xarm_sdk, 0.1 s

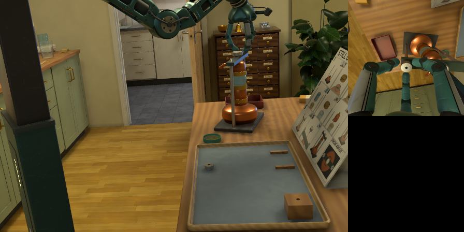R 650 -53 261, 0 0 -100, -98 -19 0, 34, tips 0 -26 153, 22 13 152, -22 13 152. Base. Camera -284 -1184 484, 46 83 -30, 86 -50 -9
arm.set_servo_cartesian([650.1, -53.5, 261.4, -180.0, -0.2, -79.1])
arm.set_gripper_position(198)
arm.move_thumb(0.0, -25.8, 152.6)
arm.move_index(21.8, 12.6, 152.1)
arm.move_middle(-22.0, 12.7, 152.2)
base.move(0.0, 0.0, 0.0)

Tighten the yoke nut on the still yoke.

arm.set_servo_cartesian([650.2, -53.5, 260.7, -180.0, -0.2, -60.5])
arm.set_gripper_position(202)
arm.move_thumb(0.0, -25.9, 152.6)
arm.move_index(22.8, 12.6, 152.1)
arm.move_middle(-21.9, 12.3, 152.2)
